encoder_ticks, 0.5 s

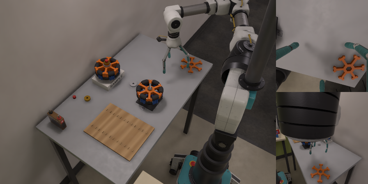R joints 104 80 -103 116 -87 91 -32, 377 -346 890, -11 0 -99, -37 -93 4, 145, tips 0 -79 200, 68 39 200, -68 40 200. Torso joints 305. Base. Camera 102 744 1931, 27 -59 -76, -91 -42 0
3230,2961,875,3372,1059,3087,1680,145,0,-79,200,68,39,200,-68,40,200,305,0,0,2048

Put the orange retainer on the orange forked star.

3189,3250,893,3403,972,3034,1057,166,0,-90,200,78,44,200,-78,44,200,305,0,0,2048
